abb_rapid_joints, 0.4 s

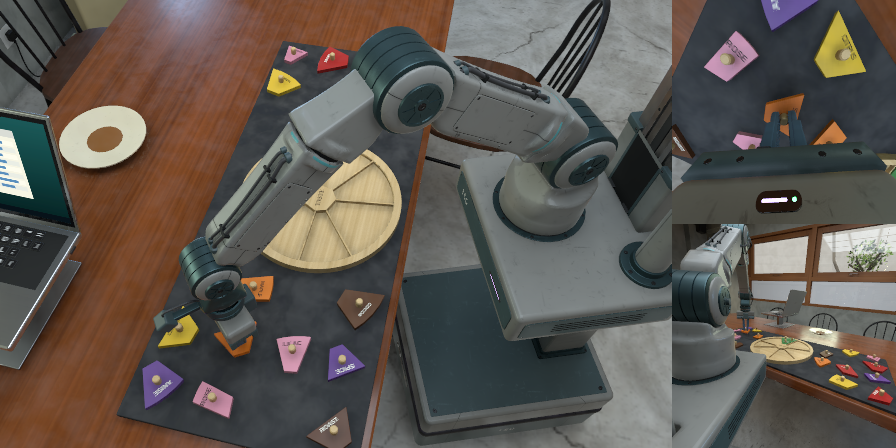R joints -12 49 5 86 -5 46 -7, 624 155 781, 0 0 -100, 45 -90 0, 12. Torso joints 449. Base. Camera 499 556 1661, -7 -56 -82, -99 13 -1
MoveAbsJ [-11.8,48.5,5.4,86.1,-5.4,45.7,-7.3], vmax, fine, tool0;
g_MoveTo 11.5;
Set_torso [449.0];
Set_base [0.0,0.0,0.0];

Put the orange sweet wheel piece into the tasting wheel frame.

MoveAbsJ [-7.6,40.1,4.3,96.8,-3.8,43.1,-6.6], vmax, fine, tool0;
g_MoveTo 0.0;
